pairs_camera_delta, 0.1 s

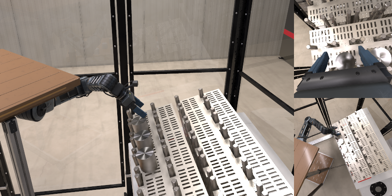R -25 58 1561, 70 58 42, 15 45 -88, 94. Camera 2007, -1 -88 -47

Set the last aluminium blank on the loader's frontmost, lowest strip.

position x=+0 y=-18 z=-10
